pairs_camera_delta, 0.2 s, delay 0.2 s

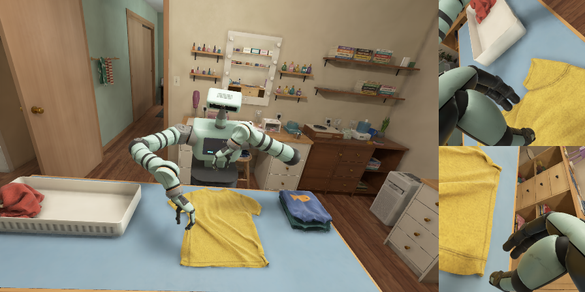R -135 293 741, -20 96 22, 90 26 -34, 28, tips 12 19 105, 18 60 106, 3 60 106. L 12 101 943, 2 90 44, 97 -13 22, 34, tips 12 -16 104, 18 -63 105, 3 -63 105. Base. Camera 1514, 11 -91 -41

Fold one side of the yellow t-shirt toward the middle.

R: position x=-1 y=+19 z=-7 rotation rx=-2.3 ry=-8.6 rz=-3.0 thumb thumb_x=+0 thumb_y=+0 thumb_z=+0 index index_x=+0 index_y=-1 index_z=-1 middle middle_x=+0 middle_y=+0 middle_z=+0 | L: position x=-56 y=+21 z=+8 rotation rx=-1.0 ry=+0.8 rz=+3.0 grip=-1 thumb thumb_x=+0 thumb_y=+0 thumb_z=+0 index index_x=+0 index_y=+0 index_z=+0 middle middle_x=+0 middle_y=+1 middle_z=+0 | base forward=+0 left=+0 turn_left=+0.0
